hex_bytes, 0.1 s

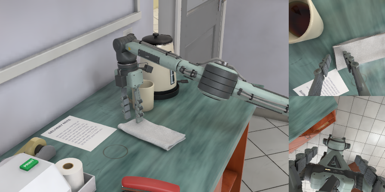R 610 355 1164, 0 100 0, 95 0 30, 116. L -43 581 1062, 8 99 -7, 74 -10 -67, 43. Camera 614, 0 43 90, 100 1 0

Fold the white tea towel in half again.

80080080080080080000080280482F8017FE7EFA1A
